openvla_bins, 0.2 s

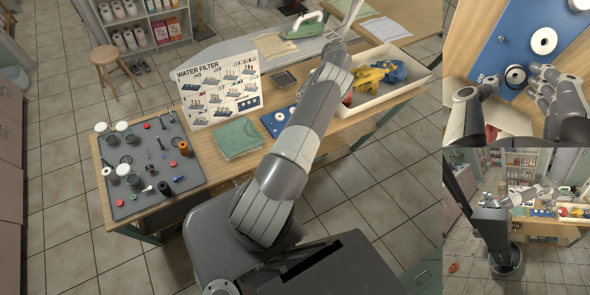R 466 -245 1096, 0 51 86, -87 -43 25, 48, tips 0 -37 176, 30 34 178, 0 35 178, -30 34 178. Base. Head -26 60. Camera 894, 0 -50 -87

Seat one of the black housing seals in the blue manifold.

128 128 128 128 128 128 78 128 128 128 128 128 128 128 127 128 128 128 128 128 128 128 128 128
